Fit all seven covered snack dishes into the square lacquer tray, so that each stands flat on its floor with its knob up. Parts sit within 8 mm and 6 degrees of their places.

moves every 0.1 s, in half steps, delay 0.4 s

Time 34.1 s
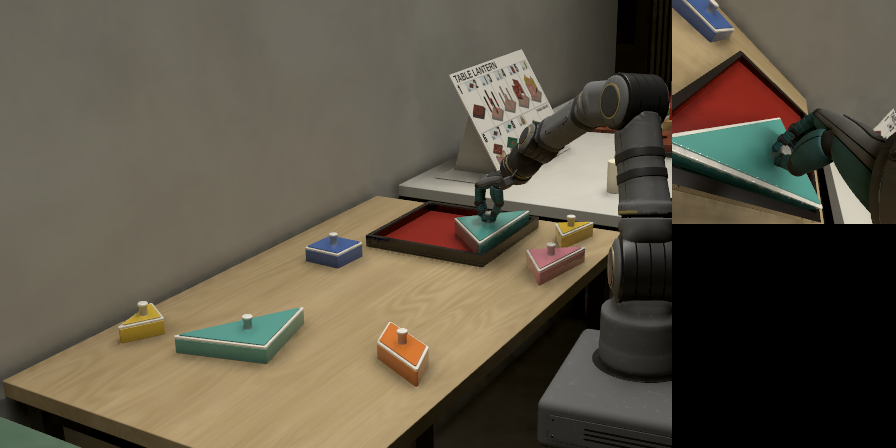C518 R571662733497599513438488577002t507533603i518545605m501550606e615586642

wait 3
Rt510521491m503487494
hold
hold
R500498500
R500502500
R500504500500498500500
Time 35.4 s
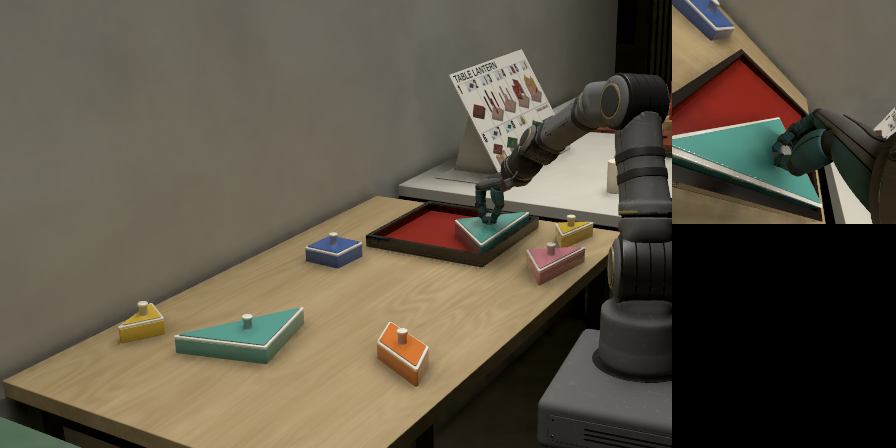C518 R571663733497599513438488577002t507533603i518545604m502550606e615586642

Rt508517493i499489495m502490495
Rt503506499i500496499m501496499
R498504499t500499500i500501500m500501500
Rt500499500
Rt500498500i500502500m500502500
Rt501498500i500503500m500501499
Rt502494500i500507500m500504499
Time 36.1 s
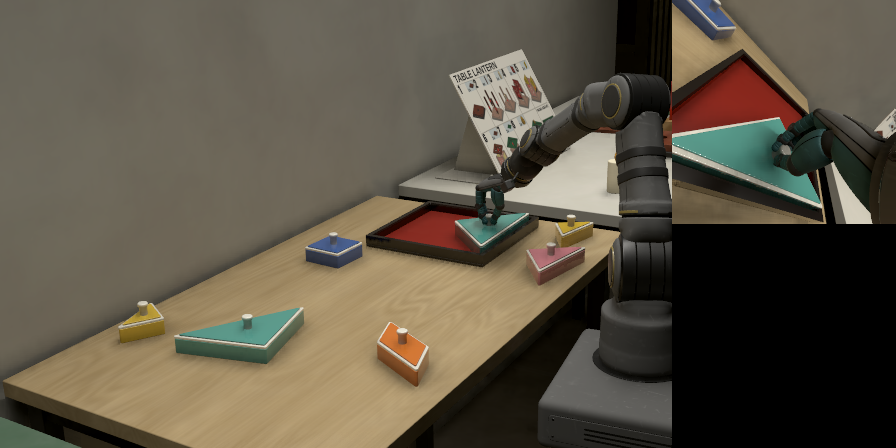C518 R571663733497599513437488577004t506532603i519545605m502551607e615586642

Rt505486501i499515500m501509498
Rt507480501i500520500m502511498
Rt508480501i499512501m502507500
R500502500t507483500i500504500m501503500
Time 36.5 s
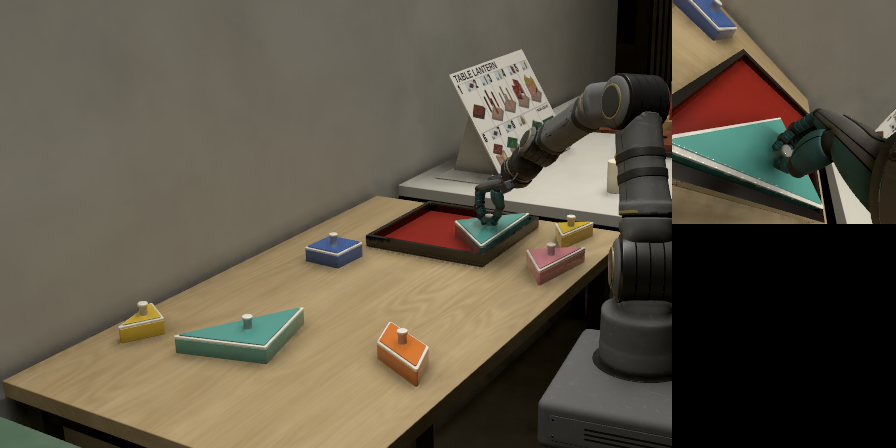C518 R571663733497599513437488577009t506530603i518548604m502554606e615586642

Rt506486500i500499500
hold
Rt503493501
hold
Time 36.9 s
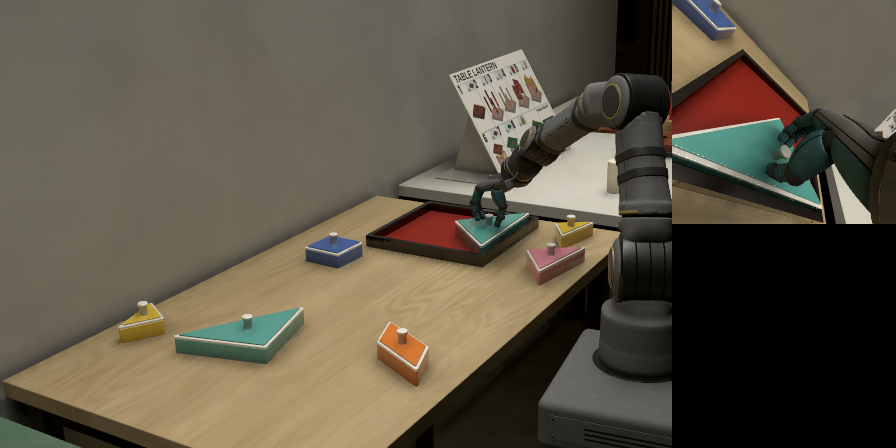C518 R571662733497599513437488577037t513515603i518565605m503564605e615586642

Rt500497501
Rt500498501
Rt499499501
Rt498500501
Rt498501501
R497504501502500501500t497501501
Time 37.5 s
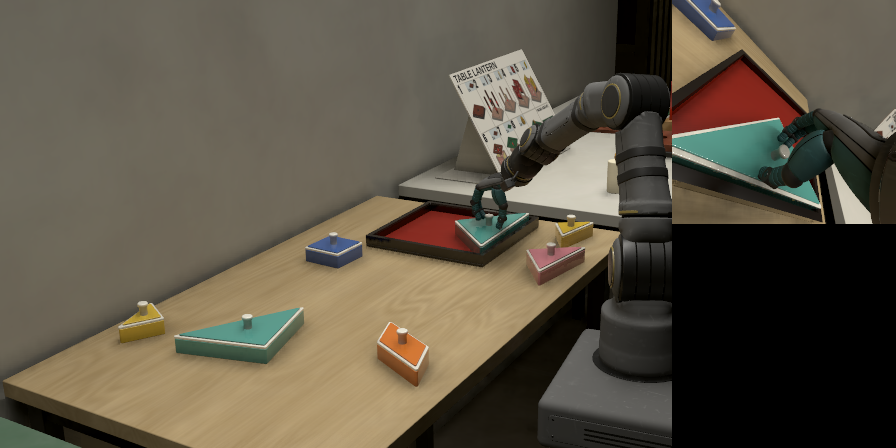C518 R571662733497599512437489577041t515511604i518564605m503564605e615586642

R499498502t497502501
R499490502t497503500
R501478503t497503500
R500462500t499503499
R498452499t500502499
R488448489500498500500
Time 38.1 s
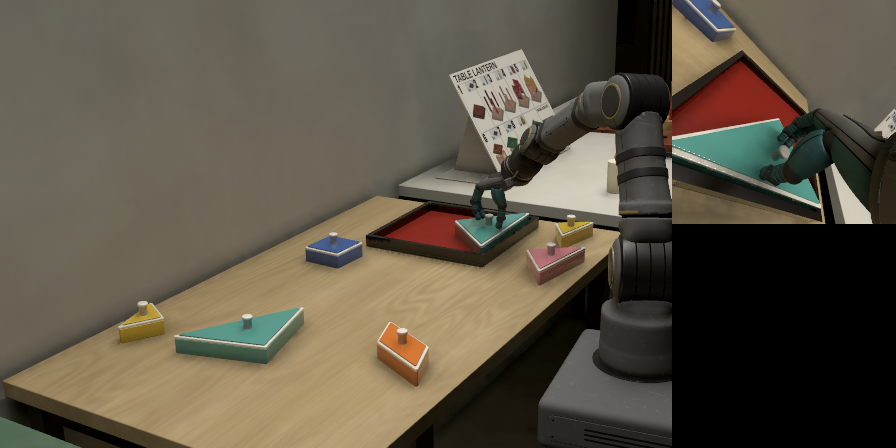C518 R571662733497599513437488577039t513512605i518564605m503564605e615586641

R473450477498496499500
R458462460498492499500
R446478447498490499500
R437492438498488499500
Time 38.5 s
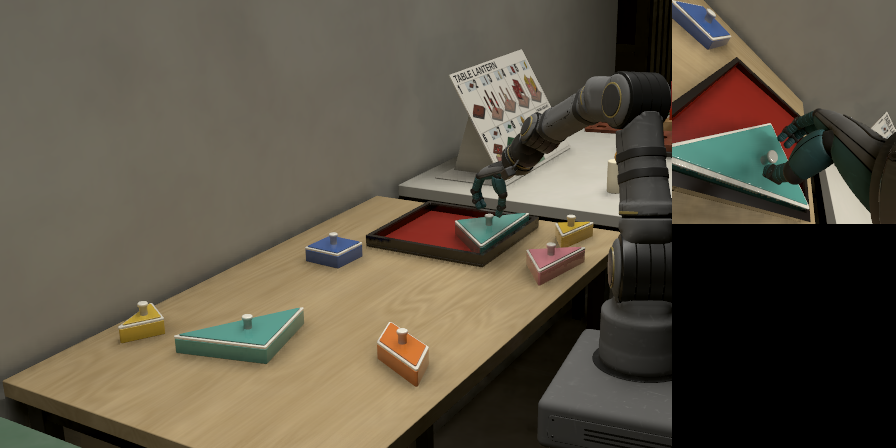C518 R571654732496599513437488577036t512515604i518564605m503564605e614584638

R431498433498486499500
R425500427496484498500
R421500423496484498500
R419502422496486498500
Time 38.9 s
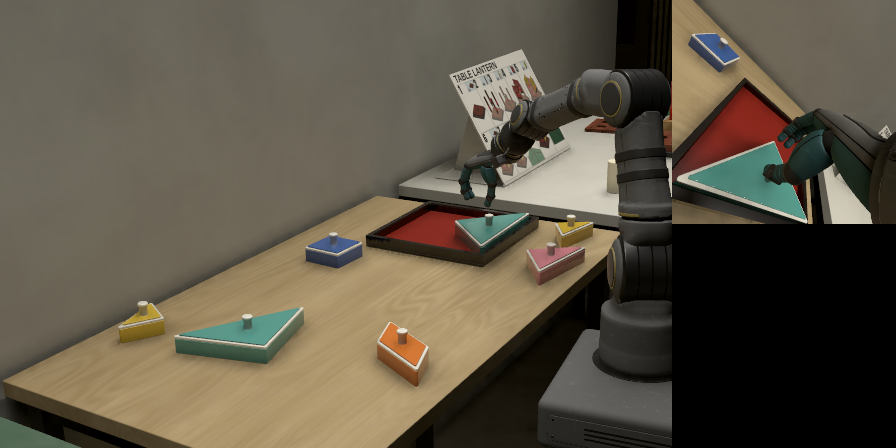C518 R562649724496599512433489573036t512515604i518564605m503564605e612582632

R419502422498486499500
R420502425496484498500
R423502427496484498500
R422500428496484498500
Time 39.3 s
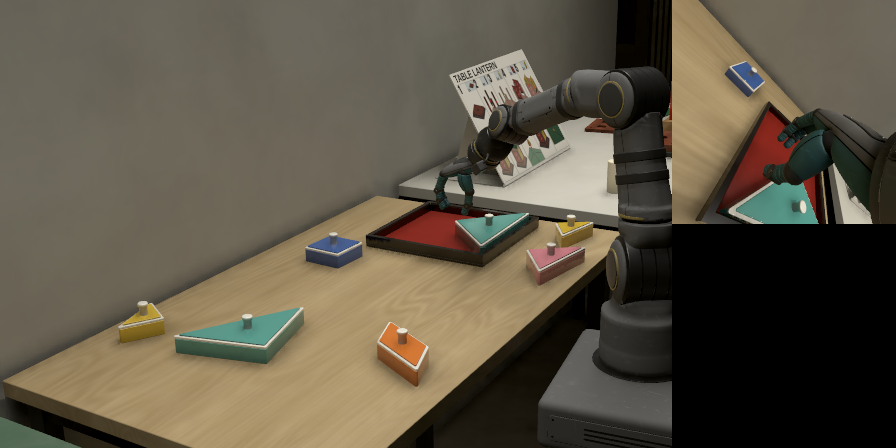C518 R548649710496599510426491567036t512515604i518564605m503564605e610581626

R420500427498486499500
R421502426498486499500
R421504423496486498500
R421504423496484498500
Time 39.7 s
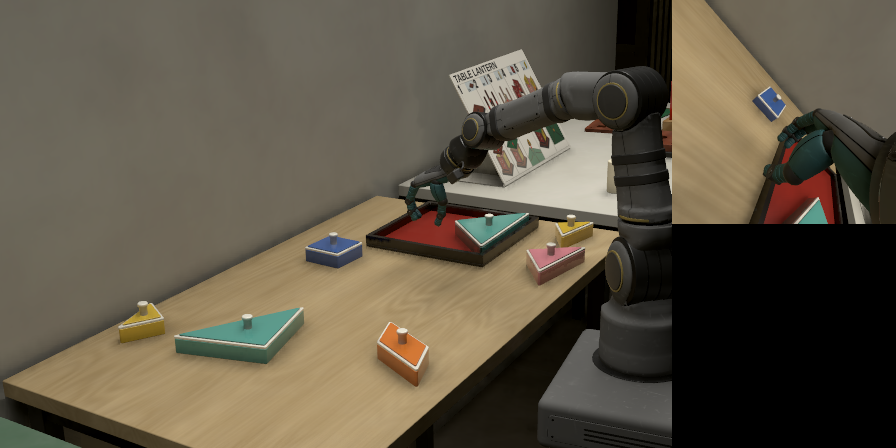C518 R533649696497600508420492559036t512515604i518564605m503564605e608580624

R422500424496484498500
R421498426498484499500
R421496426498486499500
R421498426498486499500
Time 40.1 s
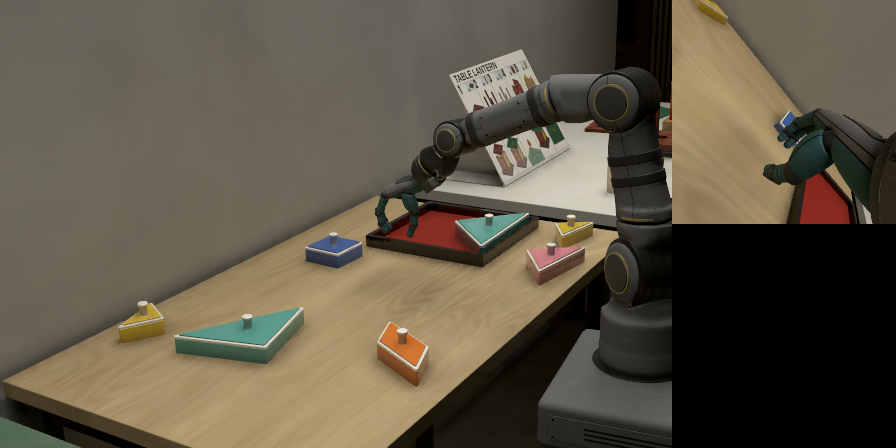C518 R519650682497600506415494552036t512515604i518564605m503564605e605581624

R421500426498486499500
R421502426498484499500
R421500426496484498500e455520522
R422498424496484498500e451524520
